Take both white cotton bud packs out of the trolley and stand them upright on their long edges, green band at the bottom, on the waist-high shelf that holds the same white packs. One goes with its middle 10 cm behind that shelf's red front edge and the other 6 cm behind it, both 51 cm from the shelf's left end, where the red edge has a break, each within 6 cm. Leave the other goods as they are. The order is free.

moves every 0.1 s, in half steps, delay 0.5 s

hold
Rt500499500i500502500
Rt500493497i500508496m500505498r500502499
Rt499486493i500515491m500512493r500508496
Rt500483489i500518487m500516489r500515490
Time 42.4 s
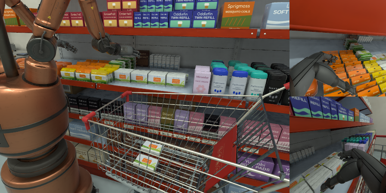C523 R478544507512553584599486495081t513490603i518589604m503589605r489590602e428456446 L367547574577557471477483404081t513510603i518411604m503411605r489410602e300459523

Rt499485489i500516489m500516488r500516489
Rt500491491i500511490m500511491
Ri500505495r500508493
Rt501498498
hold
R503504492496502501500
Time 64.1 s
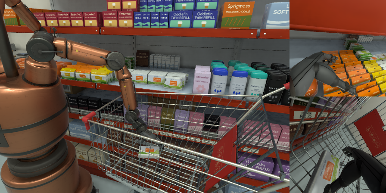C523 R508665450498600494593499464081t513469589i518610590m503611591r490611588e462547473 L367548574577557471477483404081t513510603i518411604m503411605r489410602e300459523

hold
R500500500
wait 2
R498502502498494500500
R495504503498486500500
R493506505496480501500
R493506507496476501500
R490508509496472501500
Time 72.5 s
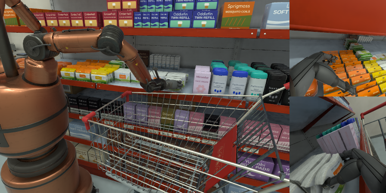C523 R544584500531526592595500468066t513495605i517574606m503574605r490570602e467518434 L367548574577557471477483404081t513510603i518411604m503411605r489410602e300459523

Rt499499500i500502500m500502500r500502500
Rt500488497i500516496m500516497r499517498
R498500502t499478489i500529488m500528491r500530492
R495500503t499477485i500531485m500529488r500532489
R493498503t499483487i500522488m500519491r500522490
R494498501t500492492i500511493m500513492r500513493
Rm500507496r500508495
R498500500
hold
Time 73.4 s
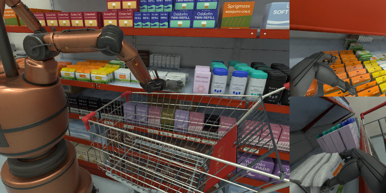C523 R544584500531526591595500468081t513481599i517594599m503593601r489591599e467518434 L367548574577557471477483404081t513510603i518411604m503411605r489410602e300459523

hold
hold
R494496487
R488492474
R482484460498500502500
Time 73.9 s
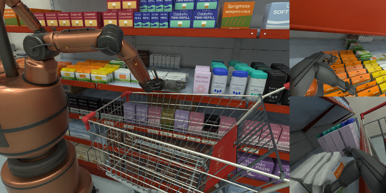C523 R543584500531526592595500468081t513469589i517610590m503611591r489611588e466517434 L367548574577557471477483404081t513510603i518411604m503411605r489410602e300459523

R480474450493500503500
R476464439489500504500
R469458434487500504500
R465456431483500505500
R465456433481500507500
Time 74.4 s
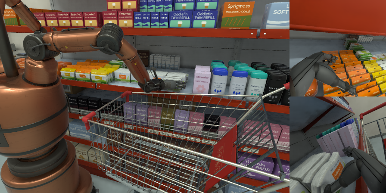C523 R541583496531527591595500468081t513469589i517610590m503611591r489611588e465514430 L367548574577557471477483404081t513510603i518411604m503411605r489410602e300459523

R467460442483500505500
R474466453485500506500
R480476464489500504500
R486482475493500503500
R492490486
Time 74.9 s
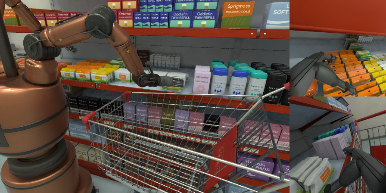C523 R533573479530539587595500468081t513469589i517610590m503611591r489611588e457493423 L367547574577557471477483404081t513510603i518411604m503411605r489410602e300459523

hold
hold
hold
hold
hold
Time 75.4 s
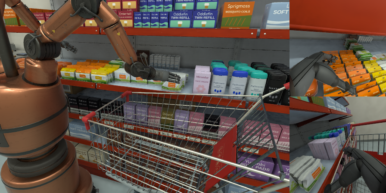C523 R527567469528549582595500467081t513469589i517610590m503611591r489611588e451483423 L367548574577557471477483404081t513510603i518411604m503411605r489410602e300459523

hold
R500500500498500500500
hold
hold
hold
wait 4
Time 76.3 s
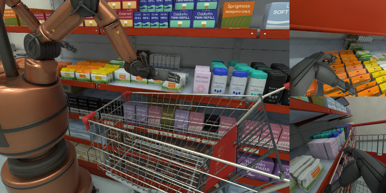C523 R527567468528550582595500468081t513469589i517610590m503611591r489611588e451483423 L367548574577557471477483404081t513510603i518411604m503411605r489410602e300459523

hold
hold
hold
hold
hold
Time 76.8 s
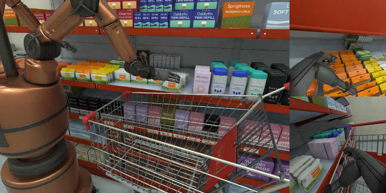C523 R527567468528550582595500468081t513469589i517610590m503611591r489611588e451483423 L367548574577557471477483404081t513510603i518411604m503411605r489410602e300459523

done
